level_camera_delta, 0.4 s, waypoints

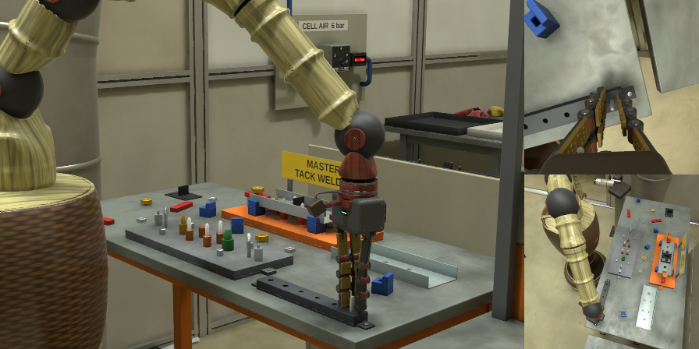R 159 491 1345, 0 100 0, 44 0 -90, 17. Base. Camera 530, 0 20 98, 100 0 0

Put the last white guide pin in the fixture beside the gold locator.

R500498499500500500490
